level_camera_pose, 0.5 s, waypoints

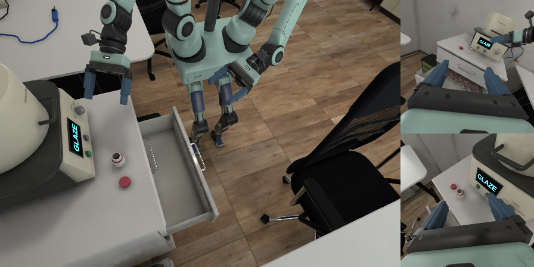R -247 476 410, -13 59 -80, -99 0 16, 94. L 91 501 478, -77 19 -60, -63 -17 76, 84. Camera 1496, 4 85 53, 100 -5 0
R438619353487559420401500516094 L523625369423519440437483576084

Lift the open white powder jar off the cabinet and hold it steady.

R443638331493564424400500509094 L497646352429506430430495571075
